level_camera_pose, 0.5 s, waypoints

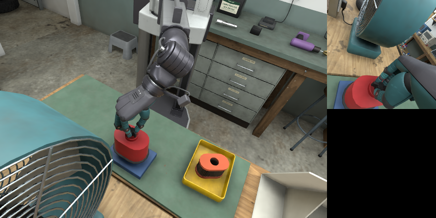R -29 456 352, 0 100 0, -89 0 -46, 9, tips 15 36 122, 23 59 122, 5 60 122, -8 29 64, -17 31 56. Camera 610, 9 71 70, 99 -13 0
R493614338500600500411500454009t500500500i500500500m500500500r500500500l500500500

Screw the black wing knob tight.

R493614338500600500401500489000t503520491i498491497m500491496r500500499l501500500
